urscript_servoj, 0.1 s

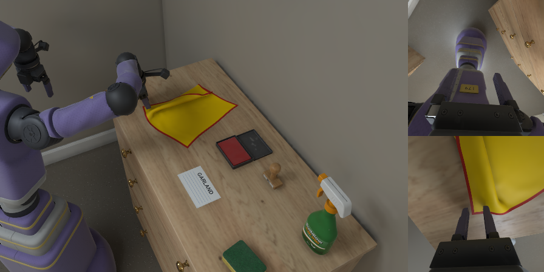R joints -23 119 28 108 96 -75 89, 376 -318 887, 14 -20 -97, -82 -57 0, 26. L joints 120 8 -69 114 119 -102 113, 225 -35 988, 0 0 -100, 0 -100 0, 68. Torso joints 235. Camera -471 -773 1756, 65 19 -74, 30 -95 1
servoj([-0.4063, 2.0760, 0.4856, 1.8773, 1.6833, -1.3055, 1.5527]) # right
rq_move(158) # right
servoj([2.0945, 0.1447, -1.1978, 1.9894, 2.0790, -1.7861, 1.9693]) # left
rq_move(0) # left
set_torso([0.235])

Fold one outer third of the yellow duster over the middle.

servoj([-0.4337, 2.0771, 0.4769, 1.8809, 1.6656, -1.2773, 1.5736]) # right
